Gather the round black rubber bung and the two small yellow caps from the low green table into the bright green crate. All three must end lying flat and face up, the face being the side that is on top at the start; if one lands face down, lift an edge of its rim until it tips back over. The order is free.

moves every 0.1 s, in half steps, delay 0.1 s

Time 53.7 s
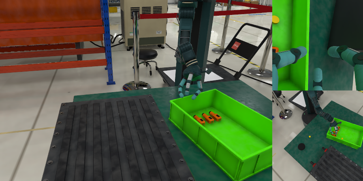C527 R558625483469568434407464506046t500469652i526515653m472516653e573609580

R427524581504510501500
R429528581504510499500
R430532579502510498500
R430534579502508500500
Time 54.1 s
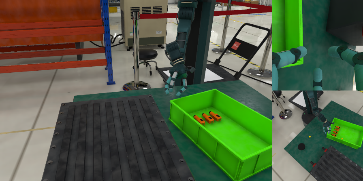C527 R543630500466570437407464511046t500469652i526515653m472516653e567618591

R432536577502508500500
R432540577502508498500
R433542575502510498500
R433544575502508498500
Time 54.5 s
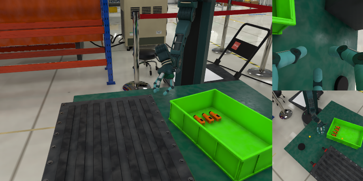C527 R528638517462570440408465516046t500469652i526515653m472516653e563625603

R435548574502508500500
R435550574502508500500
R438548570502508500500
R441546567502508498500
